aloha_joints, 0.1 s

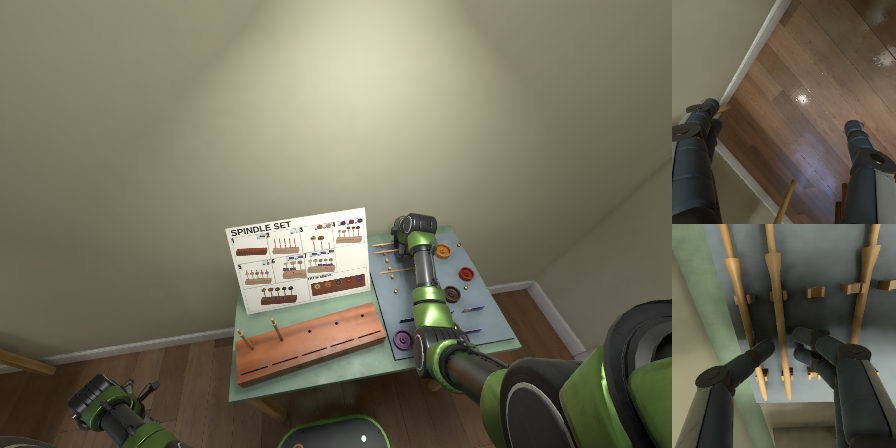R joints 13 20 79 11 -56 164, 657 -330 846, 5 0 -100, -100 -1 -5, 18, tips 0 -18 145, 12 17 147, -12 17 146. L joints 54 3 75 -6 -92 -14, 322 558 681, 30 29 -91, -71 -57 -42, 126, tips 0 75 145, 12 -74 147, -12 -74 147. Torso joints 654. Base. Head -9 49. Camera 111 -11 1657, 65 -10 -75, -15 -99 0
[0.951, 0.053, 1.305, -0.098, -1.608, -0.242, 1.00, 0.000, 0.075, 0.145, 0.012, -0.074, 0.147, -0.012, -0.074, 0.147, 0.220, 0.342, 1.370, 0.187, -0.985, 2.870, 0.15, 0.000, -0.018, 0.145, 0.012, 0.017, 0.147, -0.012, 0.017, 0.146, 0.654, 0.000, 0.000, 0.000, -0.152, 0.850]

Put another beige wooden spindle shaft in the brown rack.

[0.950, 0.053, 1.304, -0.098, -1.608, -0.242, 1.00, 0.000, 0.075, 0.145, 0.012, -0.074, 0.147, -0.012, -0.074, 0.147, 0.220, 0.340, 1.363, 0.190, -0.975, 2.865, 0.14, 0.000, -0.017, 0.145, 0.012, 0.018, 0.147, -0.012, 0.017, 0.146, 0.654, 0.000, 0.000, 0.000, -0.152, 0.850]
